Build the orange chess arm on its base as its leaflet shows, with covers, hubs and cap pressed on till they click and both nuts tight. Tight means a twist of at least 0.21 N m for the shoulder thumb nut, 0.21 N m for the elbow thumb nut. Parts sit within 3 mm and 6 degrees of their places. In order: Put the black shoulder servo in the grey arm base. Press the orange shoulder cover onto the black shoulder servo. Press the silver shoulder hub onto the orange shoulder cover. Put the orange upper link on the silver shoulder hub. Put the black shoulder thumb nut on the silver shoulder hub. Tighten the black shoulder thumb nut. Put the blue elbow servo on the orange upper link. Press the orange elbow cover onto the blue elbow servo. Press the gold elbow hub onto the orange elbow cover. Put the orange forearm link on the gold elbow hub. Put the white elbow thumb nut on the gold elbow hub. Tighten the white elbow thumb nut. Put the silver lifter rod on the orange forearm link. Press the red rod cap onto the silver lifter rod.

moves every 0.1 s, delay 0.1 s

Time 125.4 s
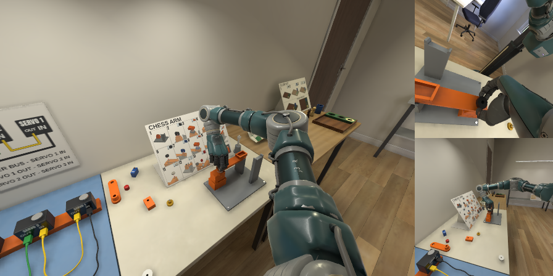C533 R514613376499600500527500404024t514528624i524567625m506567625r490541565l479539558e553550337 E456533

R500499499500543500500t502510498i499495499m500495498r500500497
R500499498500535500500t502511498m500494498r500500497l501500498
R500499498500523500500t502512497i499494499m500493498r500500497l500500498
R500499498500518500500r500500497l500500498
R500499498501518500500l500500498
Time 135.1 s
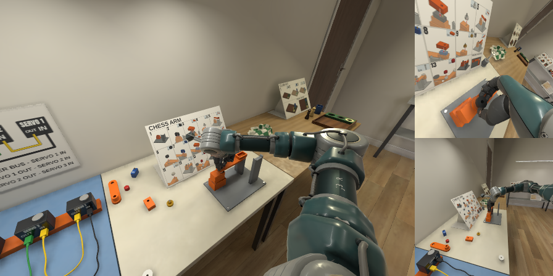C533 R515614375500600500552500586020t512530624i524566625m505564625r490543556l478541551e579556324 E456533

R500499499500515500500
R500499499500515500500
R500499499500515500500
R500499499500515500500
R500499499500515500500
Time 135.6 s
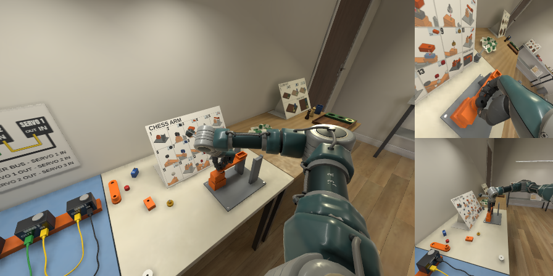C533 R515614375500600500570500571020t512530624i524566625m506564625r490543556l478541551e574555328 E456533

R500499499500514500500
R500499499500510500500t514529488
hold
hold
Rt512522493i498489497m500491497
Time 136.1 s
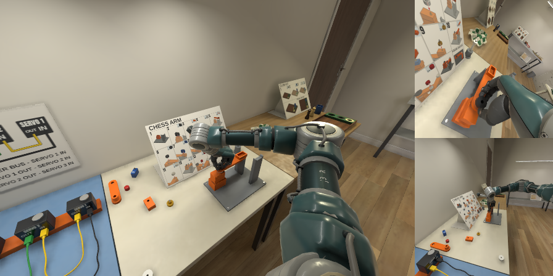C533 R515614375500600500582500557021t510529624i524566625m506564625r490543556l478541551e570554330 E456533

Rt504508498i499496499m500497499
Rt500499500i500501500m500501500
Rt500499500m500501500
Rt501499500i500502500m500502500
Rt501499500i500503500m500502500
Rt502494500i500506500m500506500r500499501l500499501
Rt504487500i500511500m500511500r500497503l501498503
Rt504484500i500515500m500515500r500498506l501498505
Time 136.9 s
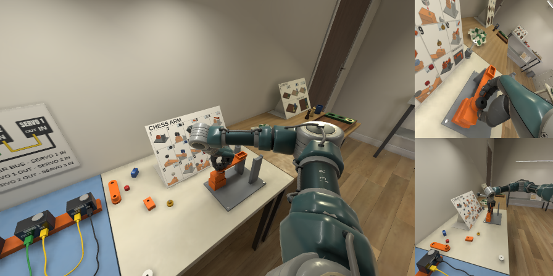C533 R515614375500600500582500557032t511524624i524572625m506569625r490542556l478541552e570554330 E456533

Rt503486500i500514500m500514500l500500504
Ri500508500r500500503l500500503
Rt501497500i500501500r500500502
Rr500500502l500500502
Rr500500502
Rr500500502l500500502
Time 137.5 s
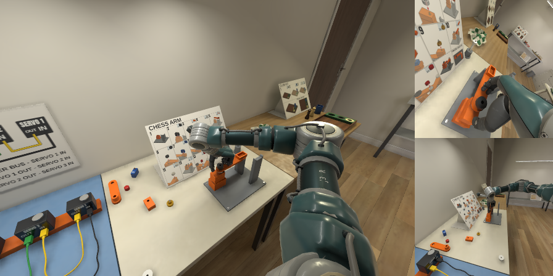C533 R515614375500600500582500557063t515508624i524586625m506585625r490540563l478540558e570554330 E456533

Rr500500502
hold
R500498499
R500496499
R500489498
R496482497500499500500
R483480495500492500500
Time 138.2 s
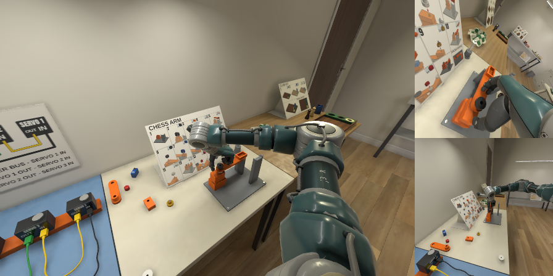C533 R515612375500600500582500557062t515508624i524586625m506585625r490540566l478539559e570554330 E456533

R470482492500483500500
R464484491500473500500
R463485490500466500500
R464486490500463500500e501495499
R464486490500463500500e501494499
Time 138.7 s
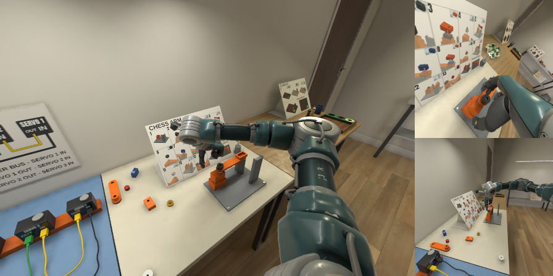C533 R501603372500600499557500582062t515508624i524586625m506585625r490540566l478539559e567552332 E456533

R462487491500465501500
R458490492500470501500
R449497494500482501500
R440503495500493500500
R436507494e441491517
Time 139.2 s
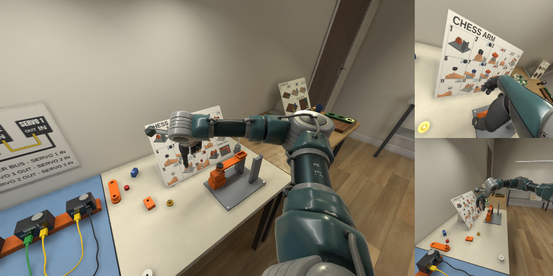C533 R479598369500600499505501600062t515508624i524586625m506585625r490540566l478539559e560548335 E456533

R436508492e439491512
R438507489
R439506487
R439509492
R441515500
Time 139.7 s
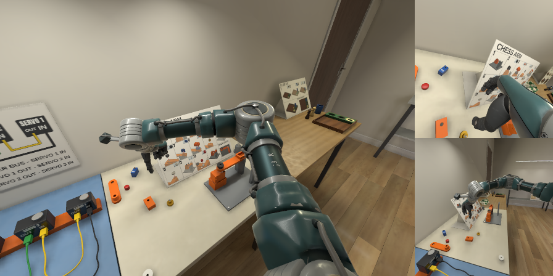C533 R446601364501600499504501600062t515508624i524586625m506585625r490540566l478539559e527545340 E456533

R448524514e449513493
R458531527501500501500e454516491
R467536537
R473537541
R476535540
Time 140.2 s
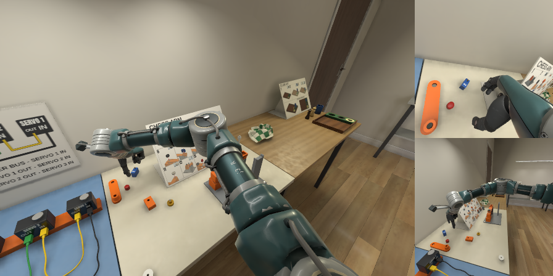C533 R420615374501600498505502600062t515508624i524585625m506585625r490540566l478539559e501552336 E456533

R479531536
R485523526
R491514517
R497506509
hold
